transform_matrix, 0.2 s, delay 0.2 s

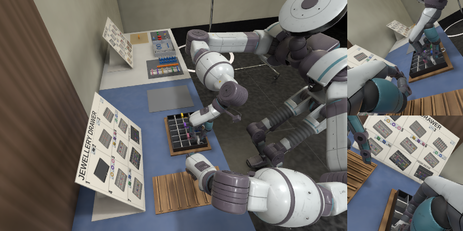R 725 169 59, 6 -2 -100, 96 -29 6, 0, tips 22 46 153, 24 71 155, 9 56 79. L 816 373 91, 5 -20 -98, -25 95 -21, 0, tips 45 -96 117, 40 -136 150, 7 -50 80. Base. Camera 966 719 742, -17 -71 -68, -96 28 -5
right matrix: 0.287 0.956 0.056 0.725 0.958 -0.286 -0.019 0.169 -0.002 0.059 -0.998 0.059; gripper: 0.000; thumb: 0.022 0.046 0.153; index: 0.024 0.071 0.155; middle: 0.009 0.056 0.079
left matrix: -0.968 -0.246 0.050 0.816 -0.251 0.947 -0.201 0.373 0.002 -0.207 -0.978 0.091; gripper: 0.000; thumb: 0.045 -0.096 0.117; index: 0.040 -0.136 0.150; middle: 0.007 -0.050 0.080
base: 0.000 0.000 0.000

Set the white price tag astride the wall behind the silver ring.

right matrix: 0.275 0.959 0.063 0.726 0.961 -0.274 -0.025 0.169 -0.007 0.067 -0.998 0.049; thumb: 0.022 0.054 0.150; index: 0.026 0.064 0.152; middle: 0.009 0.055 0.079
left matrix: -0.968 -0.246 0.050 0.815 -0.251 0.947 -0.201 0.373 0.002 -0.207 -0.978 0.091; middle: 0.007 -0.050 0.081
